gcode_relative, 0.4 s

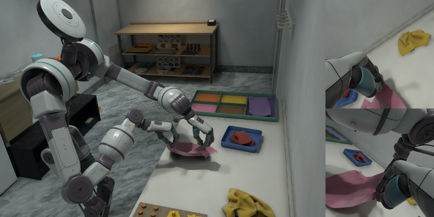R 556 -2 136, 33 5 -94, 93 13 34, 0, tips 21 52 150, 29 71 153, 7 72 153. L 724 -13 137, 0 0 -100, -99 11 0, 0, tips 19 -57 151, 31 -60 152, 6 -69 154. Base. Camera 842 -1306 1024, -21 87 -45, 98 20 -7

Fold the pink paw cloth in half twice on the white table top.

T1 G91 G1 X-3.5 Y-32.3 Z-32.1 A-0.1 B2.2 C-0.5 S0.0
T2 G91 G1 X-2.8 Y-34.5 Z-32.3 A0.1 B0.2 C-0.5 S0.0
